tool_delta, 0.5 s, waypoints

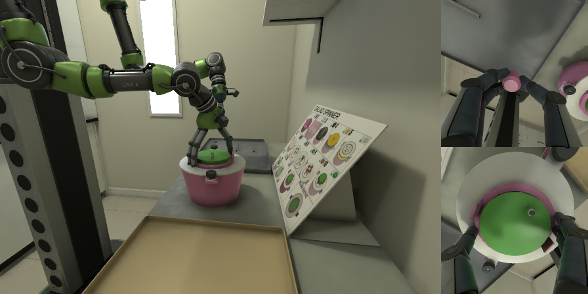R -26 207 581, 2 100 -4, -82 -1 -57, 124, tips 0 -71 145, 12 70 147, -12 71 146. L -7 146 847, -1 100 7, 19 8 -98, 12, tips 0 14 145, 12 -16 146, -12 -14 147. Base. Camera 336, 0 29 96, 100 1 0

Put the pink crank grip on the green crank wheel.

R501500494500500500485t500512504i500489503m500489503 L500500500500500500488t500493497i500506498m500507498 B500500500
